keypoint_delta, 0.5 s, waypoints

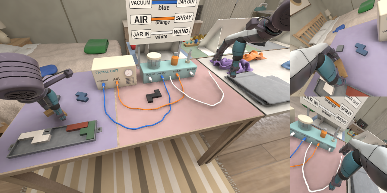R 356 250 476, 0 100 2, -3 -2 100, 119, tips 21 -14 152, 30 128 154, 5 130 155. L -369 367 306, -1 100 1, 80 2 -60, 78, tips 22 -9 154, 30 -107 155, 6 -107 155. Camera 1234, 0 69 73, 100 0 0

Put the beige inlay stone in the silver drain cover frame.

R499500499501501500500500500t500500500i500502500m500499500 L497500482468499489536501511t501485500i500510500m500506499
